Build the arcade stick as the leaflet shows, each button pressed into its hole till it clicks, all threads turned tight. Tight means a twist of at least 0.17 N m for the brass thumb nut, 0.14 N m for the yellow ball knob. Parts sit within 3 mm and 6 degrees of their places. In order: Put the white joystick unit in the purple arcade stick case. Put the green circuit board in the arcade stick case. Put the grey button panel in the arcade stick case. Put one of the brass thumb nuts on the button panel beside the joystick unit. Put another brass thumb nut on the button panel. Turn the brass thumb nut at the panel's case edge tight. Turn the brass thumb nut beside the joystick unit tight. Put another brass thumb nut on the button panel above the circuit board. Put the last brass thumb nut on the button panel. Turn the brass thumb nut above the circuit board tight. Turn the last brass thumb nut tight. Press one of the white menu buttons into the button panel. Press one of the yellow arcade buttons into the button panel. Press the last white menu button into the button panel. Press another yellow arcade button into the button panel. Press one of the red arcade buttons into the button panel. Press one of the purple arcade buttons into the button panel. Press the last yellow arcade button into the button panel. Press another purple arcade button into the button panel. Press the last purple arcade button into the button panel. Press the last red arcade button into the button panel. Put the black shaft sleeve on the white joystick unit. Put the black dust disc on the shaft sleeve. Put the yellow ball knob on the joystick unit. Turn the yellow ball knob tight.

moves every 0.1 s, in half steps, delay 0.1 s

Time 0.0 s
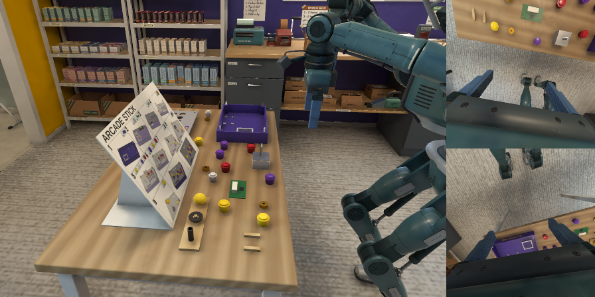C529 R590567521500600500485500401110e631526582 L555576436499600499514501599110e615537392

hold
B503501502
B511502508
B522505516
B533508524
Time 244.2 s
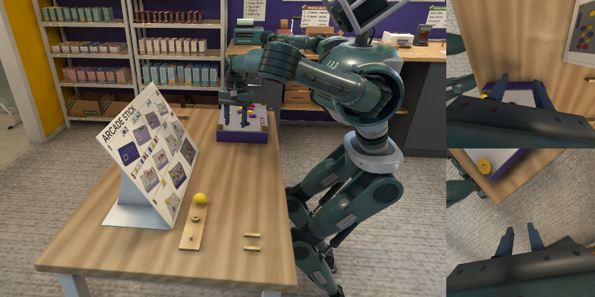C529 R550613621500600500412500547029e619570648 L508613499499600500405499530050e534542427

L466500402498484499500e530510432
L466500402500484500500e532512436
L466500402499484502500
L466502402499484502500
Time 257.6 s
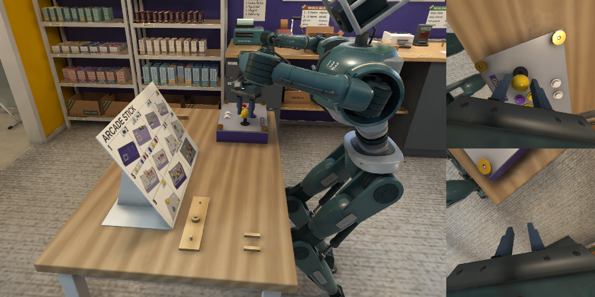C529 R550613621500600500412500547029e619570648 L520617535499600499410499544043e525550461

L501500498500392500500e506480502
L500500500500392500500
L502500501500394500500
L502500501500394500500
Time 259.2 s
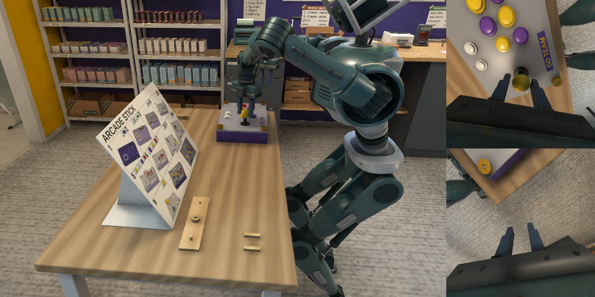C529 R550613621500600500412500547029e619570648 L521617535499600499579500439043e533532467

hold
L500500500
L500500500500502500460
L500500500500500500460
L500500500500500500460
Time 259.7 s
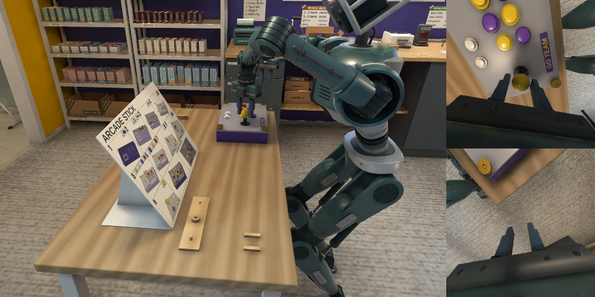C529 R550613621500600500412500547029e619570648 L520617535499600499580500440037e534532467

hold
L500500500500504500500
L500500500500538500500
L500500500500580500500
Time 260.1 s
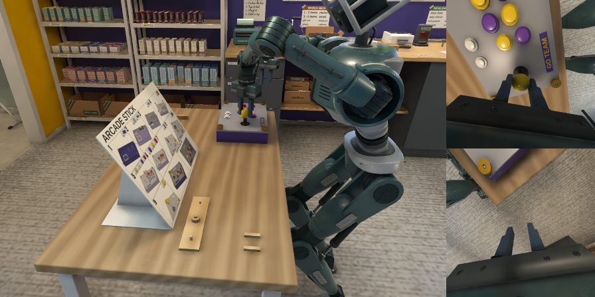C529 R550613621500600500412500547029e619570648 L521617535499600499578500437033e533533467

L500500500500604500500
L499502502500610500500
L500502500500610500500
L500502500500610500500
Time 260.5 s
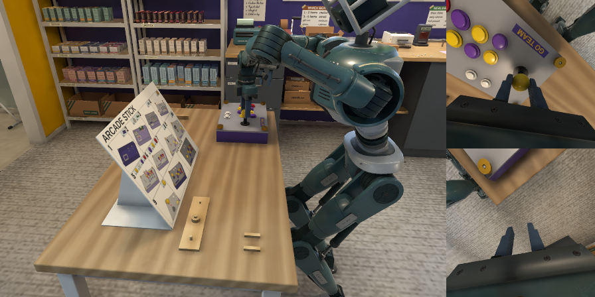C529 R550613621500600500412500547029e619570648 L521616535499600499513499401033e530539464

L500502500500612500500
L500502500500612500500
L498502499500610500500e494516495
L498502499500610500500
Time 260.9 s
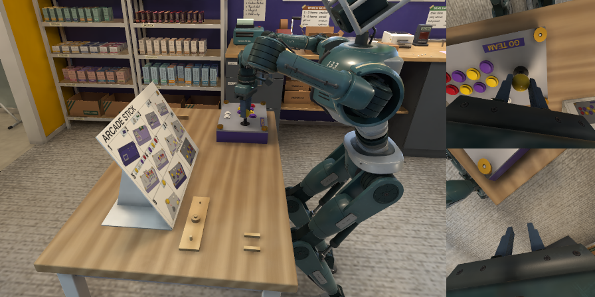C529 R550613621500600500412500547029e619570648 L521617535499600499436499423033e527544462

L498502499500610500500
L498502499500610500500
L498502499499612502500
L498502499499612502500
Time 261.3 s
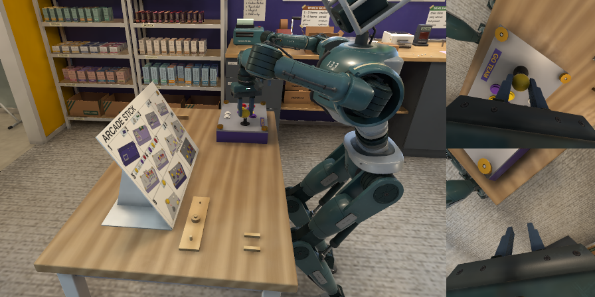C529 R550613621500600500412500547029e619570648 L521617535500600499400499494033e526549461

L498502499500610500500
L498502499500610500500e497510498
L498502499500612500500
L498502499499612502500
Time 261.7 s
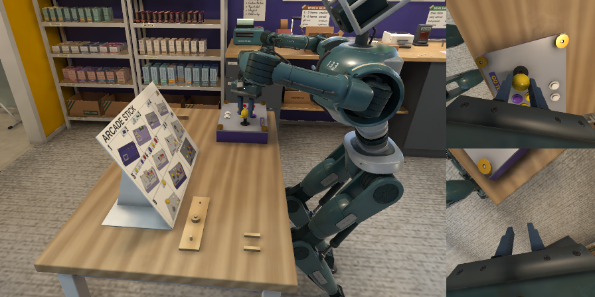C529 R550613621500600500412500547029e619570648 L521616535499600499428500570033e525552460

L498502499499610502500
L497502500500610500500
L497502500500610500500
L498502499500612500500
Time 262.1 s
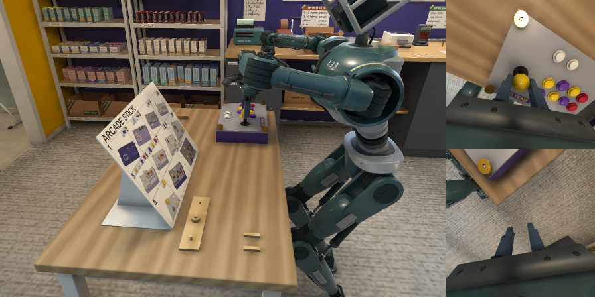C529 R550613621500600500412500547029e619570648 L521616535499600499502501600033e524556460

L500502500500612500500
L500504500499610502500e499506502
L500504500499610502500
L498504499500608500500
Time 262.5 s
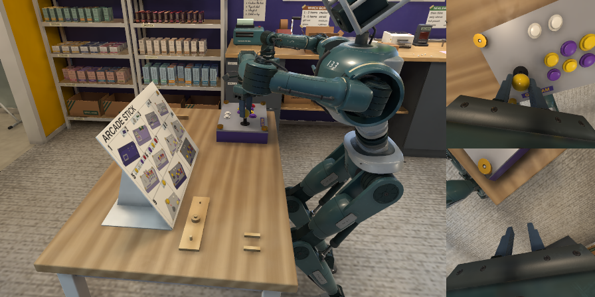C529 R550613621500600500412500547029e619570648 L521617535499600500575501566033e524558460

L498502499498574499500
L497502500497530500500
L500502500499506502500
hold
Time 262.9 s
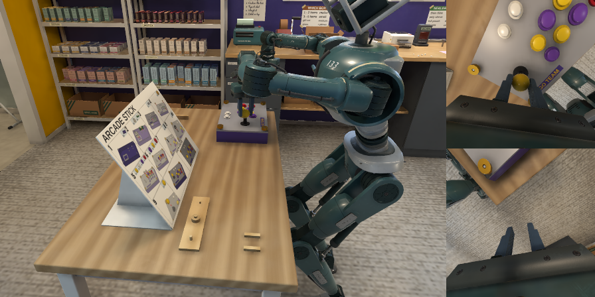C529 R550613621500600500412500547029e619570648 L521617535499600499596501528033e524559460

hold
L497502500500500500510
hold
hold
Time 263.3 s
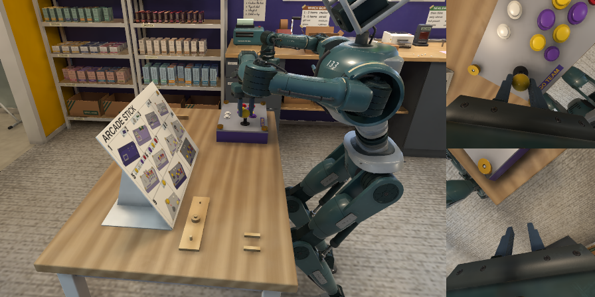C529 R550613621500600500412500547029e619570648 L520617535499600499596501528039e524559460

hold
L502500501500496500500
L502500501500464500500
L500500500500422500500
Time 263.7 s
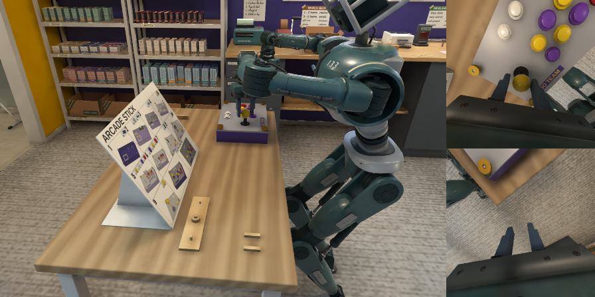C529 R550613621500600500412500547029e619570648 L520617535499600499595501532043e524559460

L500500500500400500500
L500500500500394500500e503484502
L500500500500392500500
L500500500500392500500
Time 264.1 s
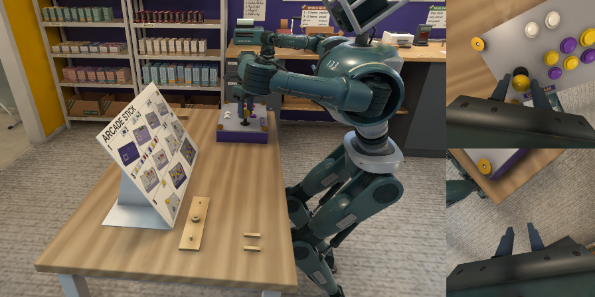C529 R550613621500600500412500547029e619570648 L520617535499600499549501587043e524556460

L500498500500394500500
L500500500500394500500
L502500501500394500500
L500500500502392501500
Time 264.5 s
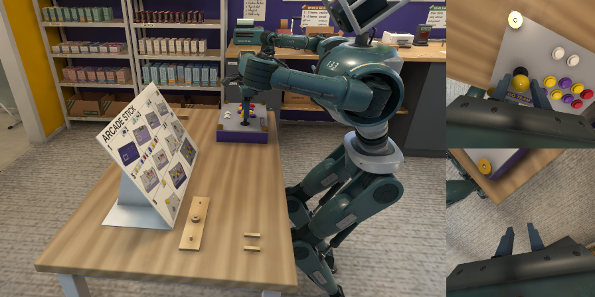C529 R550613621500600500412500547029e619570648 L520617535499600499472501596043e524554461

L500500500502392501500e504480501
L501500498500394500500
L500500500500394500500
L500500500500392500500
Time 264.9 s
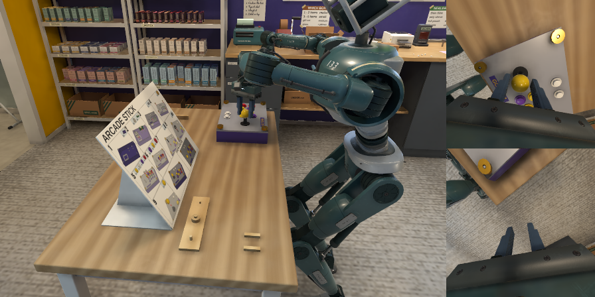C529 R550613621500600500412500547029e619570648 L520617535499600499412500547043e525550461

L500500500500392500500
L500498500502394501500e506480502
L500500500500394500500
L500500500500392500500
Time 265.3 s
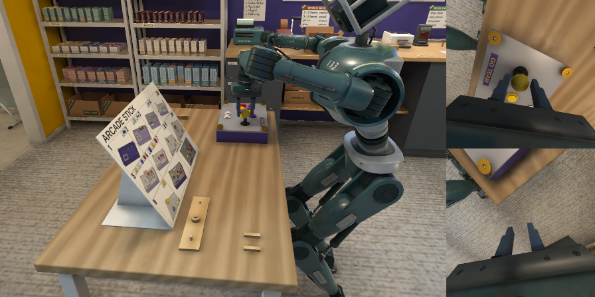C529 R550613621500600500412500547029e619570648 L520617535499600499405499470043e526547462

L500500500500392500500e508478506
L502500501502394501500
L500500500500394500500
L500500500500392500500
